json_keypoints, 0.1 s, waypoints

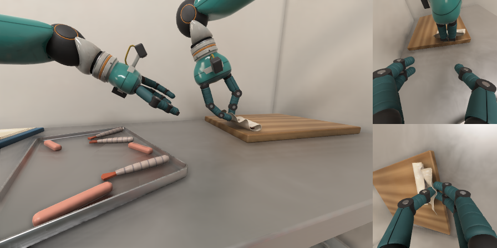R 508 -246 906, -11 -39 -92, 26 88 -40, 0, tips 0 -7 147, 12 5 148, -12 5 148. L 562 -107 931, 6 -87 -49, -96 8 -25, 80, tips 0 49 146, 12 -48 146, -12 -48 147. Base. Head -18 12. Camera 184 -29 957, 93 -30 -21, -31 -95 0
{"right": {"points": [521.2, -199.4, 1015.8, 505.1, -254.7, 910.0, 510.3, -237.1, 901.9], "thumb": [0.0, -6.9, 146.6], "index": [11.5, 5.2, 147.8], "middle": [-11.5, 5.0, 147.8]}, "left": {"points": [555.5, -2.6, 989.7, 514.2, -102.8, 918.1, 610.5, -110.7, 943.2], "thumb": [0.0, 49.1, 145.9], "index": [11.5, -47.8, 146.4], "middle": [-11.5, -48.0, 146.8]}, "base": [0.0, 0.0, 0.000], "head": [-0.313, 0.209]}

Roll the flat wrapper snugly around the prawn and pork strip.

{"right": {"points": [518.6, -215.6, 1024.9, 503.9, -261.5, 914.6, 509.4, -243.4, 908.1], "thumb": [0.0, 1.8, 143.0], "index": [11.5, -1.4, 145.0], "middle": [-11.5, -2.3, 144.7]}, "left": {"points": [555.0, -3.2, 989.6, 513.5, -103.4, 917.8, 610.3, -111.3, 943.1], "thumb": [0.0, 49.1, 146.0], "index": [11.5, -48.1, 146.4], "middle": [-11.5, -48.4, 146.7]}, "base": [0.4, 0.1, 0.000]}
